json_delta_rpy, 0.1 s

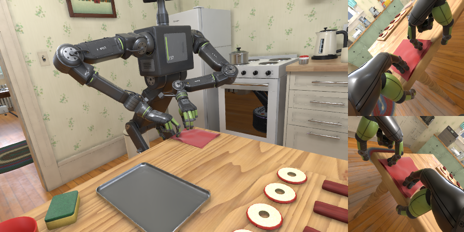R 249 -260 8, 21 12 -97, 83 50 24, 50, tips 15 16 125, 24 80 125, 7 81 126, -10 40 66, -22 39 59. L 247 -137 8, 20 -12 -97, -83 50 -23, 49, tips 15 -16 124, 24 -79 125, 6 -79 125, -10 -40 66, -21 -39 60. Camera 895 -858 383, -68 67 -31, 72 68 -10

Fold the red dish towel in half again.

{"right": {"position": {"x": -2.4, "y": 0.9, "z": -1.6}, "rotation": {"roll": 1.9, "pitch": -2.7, "yaw": -0.1}, "grip": 0.49, "middle": {"middle_x": -0.3, "middle_y": -1.2, "middle_z": -0.3}}, "left": {"position": {"x": -1.0, "y": -0.1, "z": -1.4}, "rotation": {"roll": -1.4, "pitch": -3.3, "yaw": 0.1}, "grip": 0.49, "index": {"index_x": 0.3, "index_y": 1.2, "index_z": 0.1}, "middle": {"middle_x": -0.1, "middle_y": -0.2, "middle_z": 1.1}}}
